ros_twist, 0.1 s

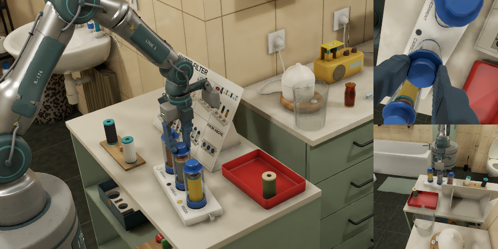R 501 237 963, 0 0 -100, 92 40 0, 37. Base. Camera 394 -1164 1838, 7 86 -50, 99 -14 -10

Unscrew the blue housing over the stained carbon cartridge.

twist: {linear: {x: -0.031, y: 0.017, z: 0.000}, angular: {x: 0.00, y: 0.00, z: 1.91}}
gripper: {position: 0.027}
cmd_vel: {linear: {x: 0.000, y: 0.000}, angular: {z: 0.00}}
